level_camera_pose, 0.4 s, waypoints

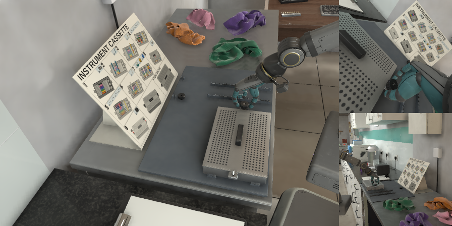R 177 580 657, 0 100 0, -95 0 30, 19, tips 13 17 105, 14 58 105, 5 38 58. Base. Camera 642, -7 67 74, 99 11 0
R544645414500600500405500530019t500500500i500500500m500500500 B500500500

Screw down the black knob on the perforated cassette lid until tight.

R544645414500600500405500530007t486509500i513492500m500500499
